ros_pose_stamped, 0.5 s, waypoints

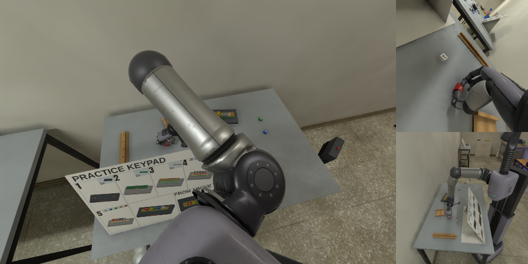R 422 -202 4, 0 0 -100, 71 70 0, 6, tips 14 25 91, 15 51 92, 6 36 54, -8 34 49. Base. Head -50 60. Camera 95 -53 677, 33 -39 -86, -76 -65 0
pose: {position: {x: 0.4222, y: -0.2018, z: 0.0036}, orientation: {x: 0.385, y: 0.923, z: -0.001, w: 0.000}}
gripper: {position: 0.0060}
thumb: {thumb_x: 0.0144, thumb_y: 0.0251, thumb_z: 0.0906}
index: {index_x: 0.0151, index_y: 0.0510, index_z: 0.0920}
middle: {middle_x: 0.0057, middle_y: 0.0364, middle_z: 0.0535}
ring: {ring_x: -0.0082, ring_y: 0.0341, ring_z: 0.0488}
base: {forward: 0.0000, left: 0.0000, turn_left: 0.000}
head: {pan: -0.865, tilt: 1.039}

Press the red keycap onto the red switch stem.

pose: {position: {x: 0.4081, y: -0.2502, z: 0.0641}, orientation: {x: 0.510, y: 0.860, z: -0.001, w: 0.000}}
gripper: {position: 0.0000}
thumb: {thumb_x: 0.0150, thumb_y: 0.0303, thumb_z: 0.0884}
index: {index_x: 0.0159, index_y: 0.0468, index_z: 0.0897}
middle: {middle_x: 0.0057, middle_y: 0.0375, middle_z: 0.0528}
ring: {ring_x: -0.0082, ring_y: 0.0361, ring_z: 0.0463}
base: {forward: 0.0001, left: 0.0000, turn_left: 0.000}
